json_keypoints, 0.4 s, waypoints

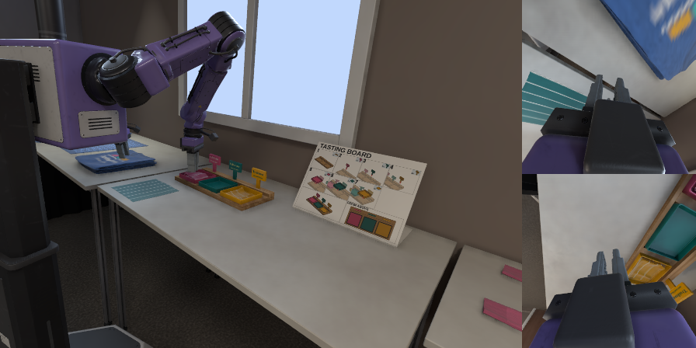R 412 -162 153, 0 0 -100, 96 29 0, 15. L 490 319 110, 23 7 -97, 93 28 24, 24. Base. Camera -434 -860 473, 86 41 -29, 45 -89 8
{"right": {"points": [412.3, -162.3, 273.1, 395.5, -167.1, 153.0, 429.1, -156.8, 153.1]}, "left": {"points": [461.6, 310.5, 226.3, 510.0, 325.6, 115.4, 469.2, 313.1, 104.6]}, "base": [0.0, 0.0, 0.000]}

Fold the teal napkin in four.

{"right": {"points": [410.5, -142.2, 268.6, 391.9, -146.4, 148.6, 428.9, -137.3, 148.6]}, "left": {"points": [462.1, 298.4, 227.4, 505.0, 320.8, 115.1, 464.4, 297.2, 105.1]}}
